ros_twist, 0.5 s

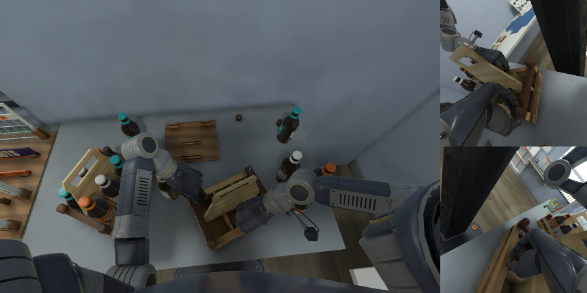R 211 -104 87, 9 5 -99, -36 93 1, 0, tips 15 36 124, 16 57 126, 6 44 74, -9 40 67, -21 39 59. L 307 66 109, 0 -1 -100, 46 89 -1, 18, tips 16 -30 124, 23 -64 126, 5 -61 125, -10 -43 56, -22 -41 51. Base. Head -6 60. Camera 97 -7 774, 49 -5 -87, -10 -99 0

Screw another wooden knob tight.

right_twist: {linear: {x: 0.000, y: 0.000, z: 0.000}, angular: {x: 0.00, y: 0.00, z: 0.00}}
right_gripper: {position: 0.005}
right_thumb: {thumb_x: 0.000, thumb_y: 0.000, thumb_z: 0.000}
right_index: {index_x: 0.000, index_y: 0.000, index_z: 0.000}
right_middle: {middle_x: 0.000, middle_y: 0.000, middle_z: 0.000}
right_ring: {ring_x: 0.000, ring_y: 0.000, ring_z: 0.000}
right_little: {little_x: 0.000, little_y: 0.000, little_z: 0.000}
left_twist: {linear: {x: 0.000, y: 0.000, z: 0.000}, angular: {x: 0.00, y: 0.00, z: 0.00}}
left_gripper: {position: 0.004}
left_thumb: {thumb_x: 0.007, thumb_y: 0.046, thumb_z: 0.023}
left_index: {index_x: 0.002, index_y: -0.026, index_z: 0.010}
left_middle: {middle_x: 0.000, middle_y: -0.018, middle_z: 0.009}
left_ring: {ring_x: 0.000, ring_y: 0.000, ring_z: 0.000}
left_little: {little_x: 0.000, little_y: 0.000, little_z: 0.000}
cmd_vel: {linear: {x: 0.000, y: 0.000}, angular: {z: 0.000}}
head: {pan: 0.00, tilt: 0.00}
